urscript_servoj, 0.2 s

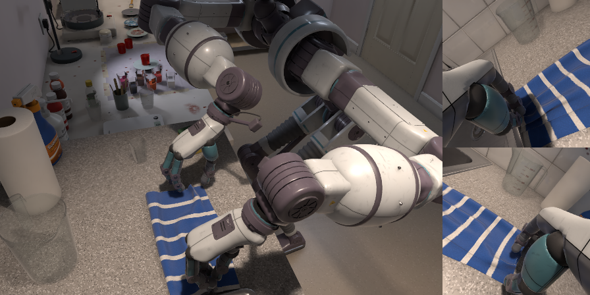R joints 141 -22 -91 88 -116 92 -73, 527 470 190, 6 5 -100, 99 8 6, 44, tips 21 26 153, 30 90 155, 6 90 154. L joints -27 74 82 100 91 -71 -8, 547 737 201, 1 0 -100, -100 4 -1, 0, tips 19 -52 152, 31 -65 155, 6 -64 154. Torso joints 286. Camera 650 1127 832, -22 -75 -63, -96 28 1
servoj([2.4598, -0.3832, -1.5941, 1.5405, -2.0161, 1.6103, -1.2773]) # right
rq_move(161) # right
set_thumb([0.021, 0.026, 0.153]) # right
set_index([0.030, 0.090, 0.155]) # right
set_middle([0.006, 0.090, 0.154]) # right
servoj([-0.4758, 1.2986, 1.4226, 1.7381, 1.5905, -1.2410, -0.1480]) # left
rq_move(255) # left
set_thumb([0.019, -0.052, 0.152]) # left
set_index([0.031, -0.065, 0.155]) # left
set_middle([0.006, -0.064, 0.154]) # left
set_torso([0.286])

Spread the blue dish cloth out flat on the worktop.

servoj([2.4621, -0.3859, -1.5911, 1.5415, -2.0139, 1.6139, -1.2752]) # right
set_thumb([0.020, -0.052, 0.152]) # left
set_index([0.031, -0.065, 0.154]) # left
set_middle([0.006, -0.063, 0.154]) # left
